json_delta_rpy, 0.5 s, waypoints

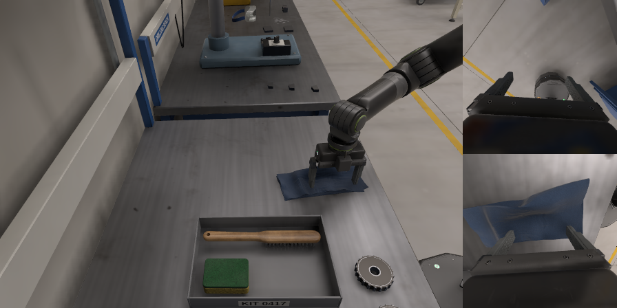R 413 -507 925, 0 0 -100, -76 65 0, 108. L 641 233 995, 0 0 -100, 0 -100 0, 110. Camera 1010 -242 1547, -50 -57 -65, -72 69 -5

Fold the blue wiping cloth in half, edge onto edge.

{"right": {"position": {"x": -1.2, "y": 20.5, "z": 25.6}, "rotation": {"roll": -0.2, "pitch": -0.2, "yaw": 12.3}, "grip": 0.69}, "left": {"position": {"x": -0.4, "y": 0.6, "z": 0.1}, "rotation": {"roll": -0.1, "pitch": -0.1, "yaw": 0.0}}}
